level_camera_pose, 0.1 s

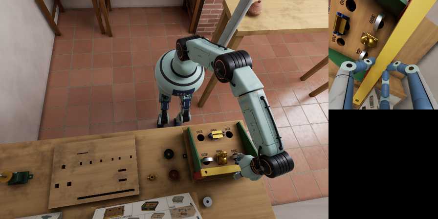R 389 811 107, 1 100 5, 14 5 -99, 23, tips 0 -28 146, 8 13 142, -9 13 142. Base. Camera 1870, 6 90 43, 100 -7 0
R597703277501600505514505401023t500500500i500500500m500500500 B500500500

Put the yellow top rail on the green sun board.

R597704276501600506514506401008t500520492i493488494m506488494
